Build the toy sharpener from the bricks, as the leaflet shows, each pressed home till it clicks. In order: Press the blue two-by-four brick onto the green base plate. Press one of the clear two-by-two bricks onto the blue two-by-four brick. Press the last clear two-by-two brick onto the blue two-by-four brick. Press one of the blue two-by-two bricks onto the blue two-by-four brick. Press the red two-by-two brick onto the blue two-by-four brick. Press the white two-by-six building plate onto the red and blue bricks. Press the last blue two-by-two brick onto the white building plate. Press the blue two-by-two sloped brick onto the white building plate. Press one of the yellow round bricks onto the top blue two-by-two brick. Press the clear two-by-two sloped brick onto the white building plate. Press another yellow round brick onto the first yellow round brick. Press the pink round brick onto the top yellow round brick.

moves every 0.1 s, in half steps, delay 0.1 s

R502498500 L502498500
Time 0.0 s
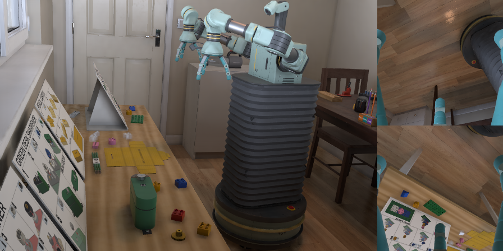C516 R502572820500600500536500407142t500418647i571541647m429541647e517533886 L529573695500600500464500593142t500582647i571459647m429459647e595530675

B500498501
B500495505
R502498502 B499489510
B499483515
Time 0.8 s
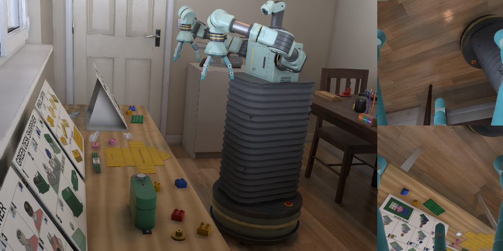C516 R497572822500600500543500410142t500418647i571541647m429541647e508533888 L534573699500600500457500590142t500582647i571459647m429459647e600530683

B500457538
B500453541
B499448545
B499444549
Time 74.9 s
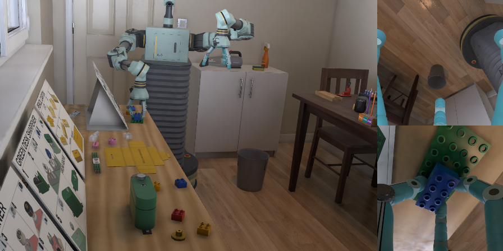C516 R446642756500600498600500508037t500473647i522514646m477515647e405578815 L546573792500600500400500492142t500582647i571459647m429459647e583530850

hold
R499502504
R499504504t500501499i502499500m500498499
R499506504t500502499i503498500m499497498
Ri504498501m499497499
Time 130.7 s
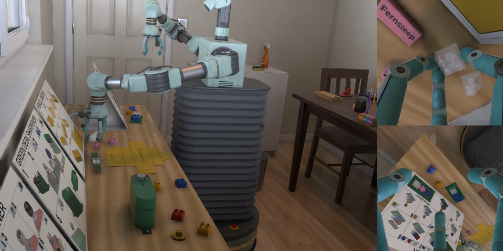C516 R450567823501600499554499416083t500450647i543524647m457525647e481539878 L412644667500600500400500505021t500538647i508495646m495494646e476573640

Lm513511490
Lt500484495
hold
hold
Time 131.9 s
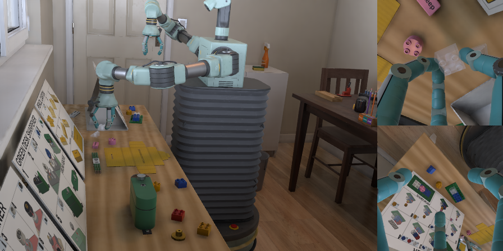C516 R450567823501600499554499416083t500450647i543524647m457525647e481539878 L422631671500600500400500505019t500537647i507495645m495494646e481566633

L596480553500494498500
L589484564500492498500m512511491
L582484579500488498500
L576486590502486498500
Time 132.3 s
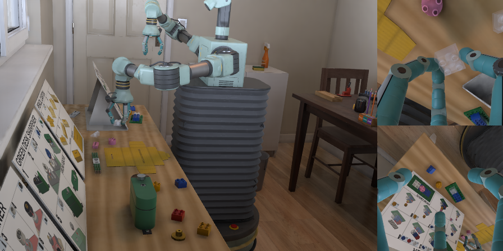C516 R451567822501600499554499416083t500450647i543524647m457525647e481539878 L438628680500600499400500502019t500537647i507495645m495494646e485566629

L573486596502486498500
L569488593502484500500
L565490594500486500500
L559494595500486498500
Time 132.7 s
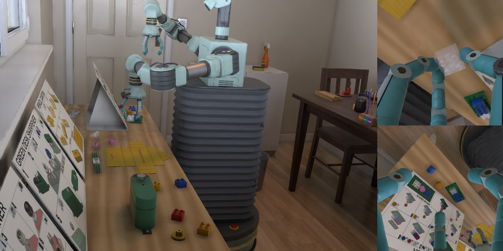C516 R450567823501600499554499416083t500450647i543524647m457525647e481539878 L449626696500600500400500493019t500537647i507495645m495494646e482568633

L544496600500490498500
L524496605500492498500
L505498609
L490500614
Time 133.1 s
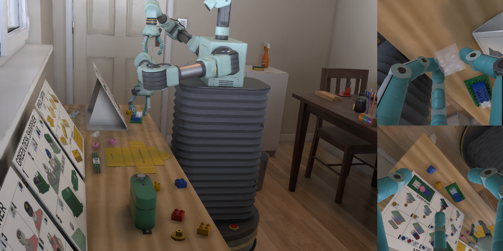C516 R450567823501600499554499416083t500450647i543524647m457525647e481539878 L455625714500600500401500487019t500537647i507495645m495494646e473571644

L484500613502500500500m511511492
L482500613
L484498613
L484498613
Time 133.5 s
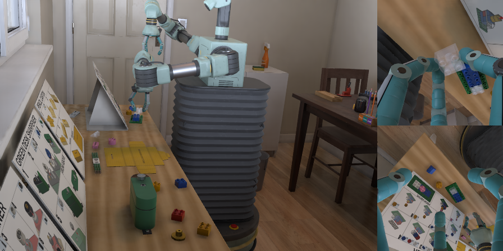C516 R450567823501600499554499416083t500450647i543524647m457525647e481539878 L452626733501600500401501487019t500536647i506495645m495494646e464572661

L486498613e471506615
L486500613
L486506611
L484512605
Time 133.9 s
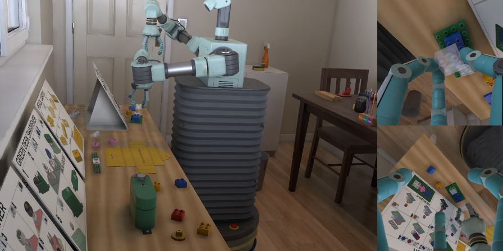C516 R450567823501600499554499416083t500450647i543524647m457525647e481539878 L449626752501600500401501487019t500536647i506495645m495494646e459573680

L487524585
L490532559
L495536534
L497532518
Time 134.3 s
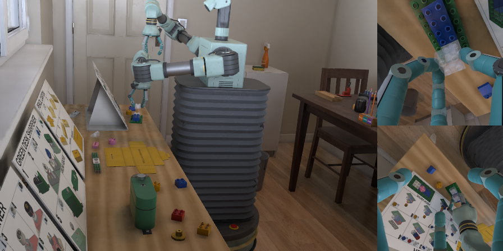C516 R450567823501600499554499416083t500450647i543524647m457525647e481539878 L447631766501600500401501487019t500536647i506495645m495494646e458574696

L498520508t500484495i487509491m510510493
L502510502
hold
hold
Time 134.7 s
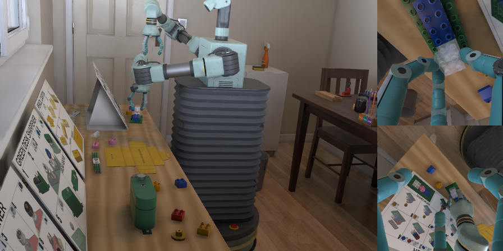C516 R450567823501600499554499416083t500450647i543524647m457525647e481539878 L446634768500600500401500487019t500536647i506495645m495494647e458577698

hold
L498500498
L496504497502502502500
L496508497
L500508498
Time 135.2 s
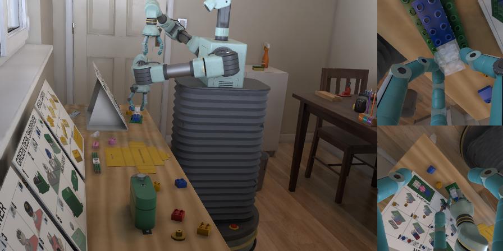C516 R450567823501600499554499416083t500450647i543524647m457525647e481539878 L446635768500600501401500487019t500536647i506495645m495494647e458578698

L503504496
L503502496
Li486509490
hold
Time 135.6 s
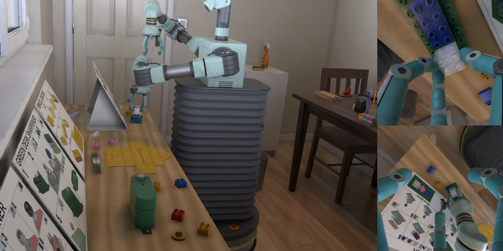C516 R450567823501600499554499416083t500450647i543524647m457525647e481539878 L446636767499600501401500488019t500536647i506495645m495494647e459579697

hold
L502498500502502500500
L500498500504502501500
L500500500
L500502498
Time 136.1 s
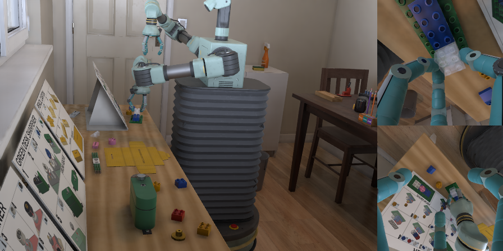C516 R450567823501600499554499416083t500450647i543524647m457525647e481539878 L446637768499600502401499488019t500536647i506495645m494494647e459579697

L500502498
hold
hold
L502502498t500482494i484511487m513512490
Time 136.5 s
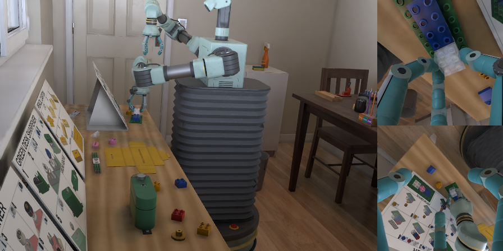C516 R451567823501600499554499416083t500450647i543524647m457525647e481539878 L445637768499600503401499489019t500536646i506494645m494494647e459579697

L502506498t500477491i478514482m519515485
L502508498t500476491i478514481m520516484
L502512498i479515483
L502514498m519516485
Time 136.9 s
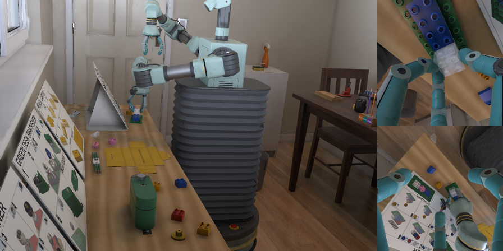C516 R451567823501600499554499416083t500450647i543524647m457525647e481539878 L445637768499600503401499489018t500535646i505494644m495493646e459580697

L503516496
L503514496
hold
L502512498
hold
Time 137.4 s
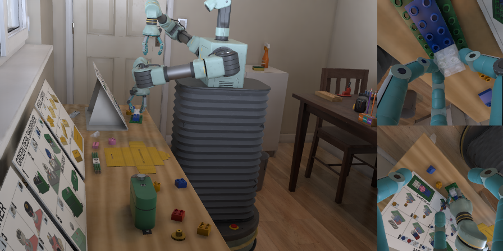C516 R451567823501600499554499416083t500450647i543524647m457525647e481539878 L445638767498600503401499489018t500535646i505494644m495494646e459580696

hold
L502508498
L504504499
L502502498
L502498498
L502496498
L502494498
hold
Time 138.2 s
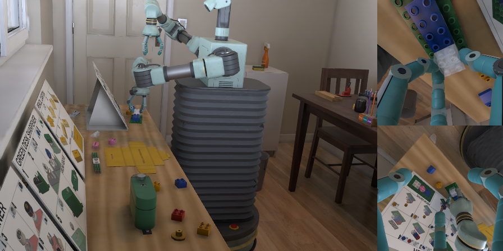C516 R450567823501600499554499416083t500450647i543524647m457525647e481539878 L445638767499600503401499488018t500535646i505494645m495493646e459580697

hold
hold
hold
hold
L502498498m520515485e504508503
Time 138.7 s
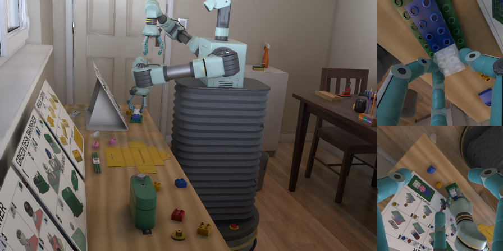C516 R450567823501600499554499416083t500450647i543524647m457525647e481539878 L445638767499600503401499488018t500535646i505494645m495493647e459580697

L500500498
hold
hold
hold
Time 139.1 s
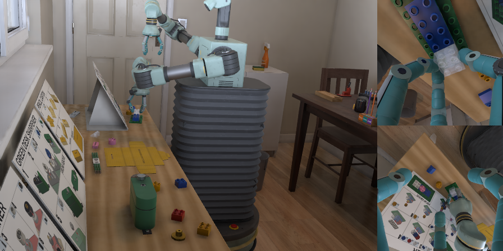C516 R450567823501600499554499416083t500450647i543524647m457525647e481539878 L445638767499600503401500489018t500535646i505494645m495493647e459581697

Lt500515500i499500500m501500500
hold
Lt500516500i499500500m501500500
L502498498t500507499
Lt500498500
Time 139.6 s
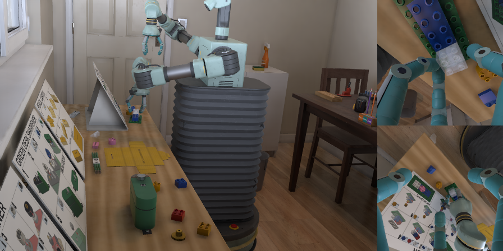C516 R450567823501600499554499416083t500450647i543524647m457525647e481539878 L445638767499600503401499488029t500549646i507494646m493494647e459581697

Lt500494501
hold
hold
Lt500499500
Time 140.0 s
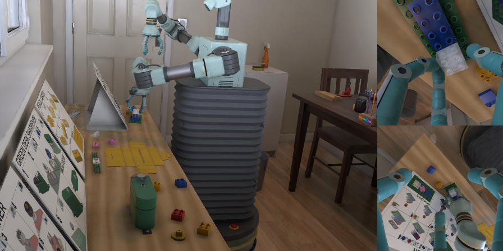C516 R450567823501600499554499416083t500450647i543524647m457525647e481539878 L445638767499600503401499488027t500546647i507494646m493494647e459581697

Lt500499500
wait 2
L504494499
L505492497
L506486499
L506484499
L504484499
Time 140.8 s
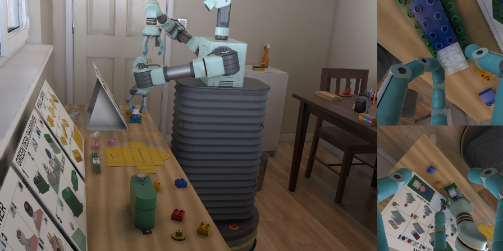C516 R450567823501600499554499416083t500450647i543524647m457525647e481539878 L446637767499600503401499488026t500545647i507494646m493494647e459580696

L504484499
L504474499
L505462497
L505450485
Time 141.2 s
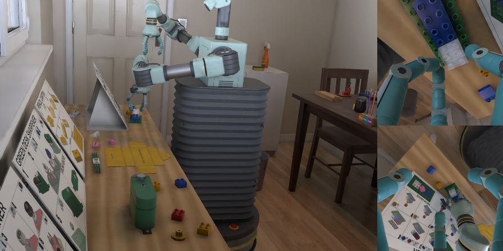C516 R450567823501600499554499416083t500450647i543524647m457525647e481539878 L446635767499600503401499488026t500545647i507494646m493494647e459579696

L508444469500502500500
L513454442500504500500
L520468416498504500500
L524480399498504500500
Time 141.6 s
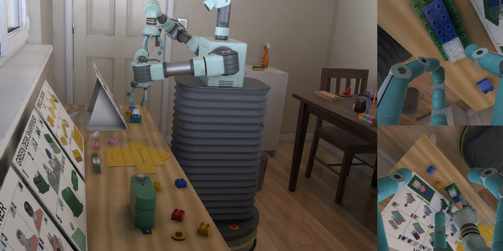C516 R450567823501600499554499416083t500450647i543524647m457525647e481539878 L447627763499600503401499489026t500545647i507494646m493494648e458573692

L527486391498504500500
L525486391498506500500e518496398
L525486391
L523486392498506500500
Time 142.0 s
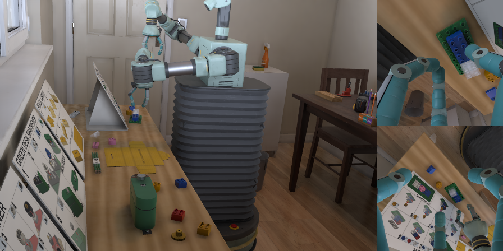C516 R450567822501600499554499416083t500450647i543524647m457525647e481539878 L451624746499600502400499492026t500545647i507494646m493494648e460571675

L525486393
L525486393498506498500
L525486393
L525486391496504497500
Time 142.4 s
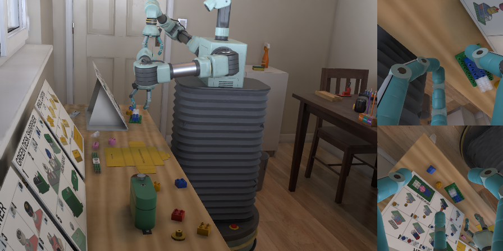C516 R450567823501600499554499416083t500450647i543524647m457525647e481539878 L455622728499600501400499495026t500545647i507494646m493494648e465570658

L526488387496504499500
L524490387498504500500
L522492386498504500500
L522492388500504500500
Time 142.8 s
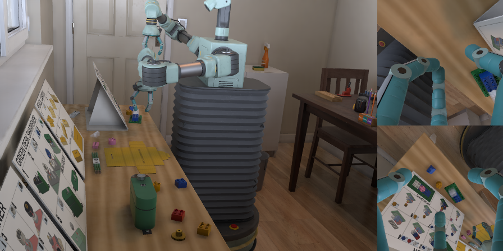C516 R450567823501600499554499416083t500450647i543524647m457525647e481539878 L459620710500600500400500497026t500545647i507494646m493494647e475567641

L522494390500504500500
L521492392500504500500
L522492390498504500500
L520492390498504500500
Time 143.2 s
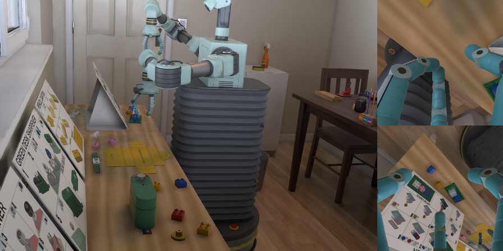C516 R450567822501600499554499416083t500450647i543524647m457525647e481539878 L462620691500600500400500500026t500545647i507494646m493494647e489564626

L522494390
L522496390500504500500
L518496389
L518496389500504500500
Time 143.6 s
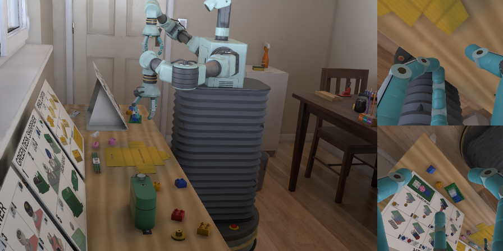C516 R451567822501600499554499416083t500450647i543524647m457525647e481539878 L466619673500600500400500502026t500545647i507494646m493494647e505561614

L519496392
L523498394
L522498398500502500500
L519498414
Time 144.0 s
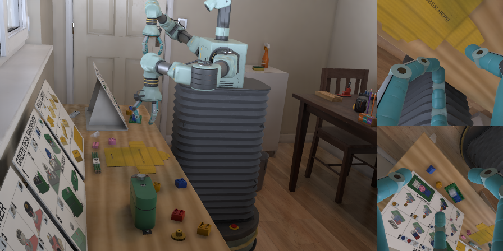C516 R451567822501600499554499416083t500450647i543524647m457525647e481539878 L469619654500600500400500504026t500545647i507494646m493494647e521560608

L515498434498502500500
L510498461498502500500
L506498481
hold
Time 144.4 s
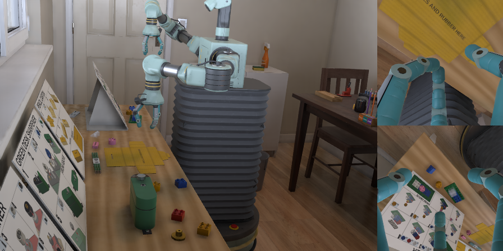C516 R451567822501600499554499416083t500450647i543524647m457525647e481539878 L471619642500600500400500505026t500545647i507494646m493494648e531559605

hold
hold
hold
B500503500
B499508500
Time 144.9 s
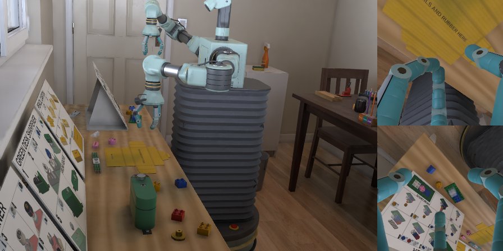C516 R451567822501600499554499416083t500450647i543524647m457525647e481539878 L471619641500600500400500505026t500545647i507494646m493494647e532559605

B498515500
B497521500
L503500494 B497527500
B496533500
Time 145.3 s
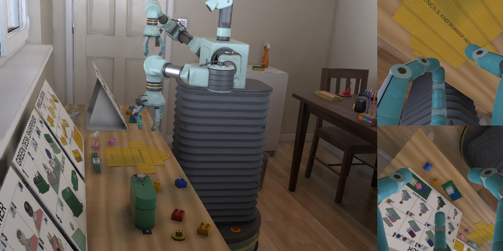C516 R453567816501600499554499416083t500450647i543524647m457525647e483539872 L473619635500600500400500505026t500545647i507494646m493494647e534559600

B495538500
B494543501
B494548501
B494553500
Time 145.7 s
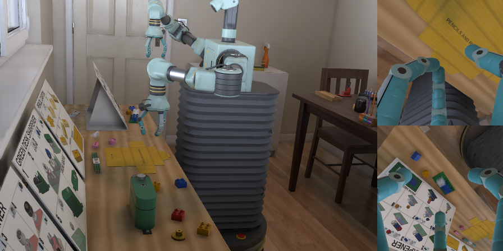C516 R458567799501600499554499416083t500450647i543524647m457525647e487539857 L479619618500600500400500505026t500545647i507494646m493494647e538559584

B493557500
B492561501
L502498498 B492564501
B492567501
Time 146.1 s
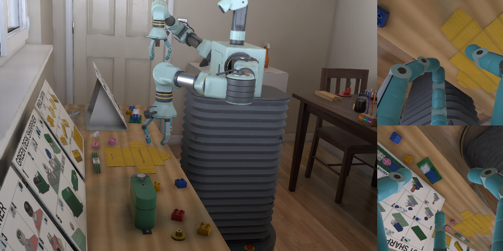C516 R465567775501600499554499416083t500450647i543524647m457525647e494539833 L486619594500600500400500505026t500545647i507494646m493494647e546559561

B491569501
B491571500
B491573500
B491574501
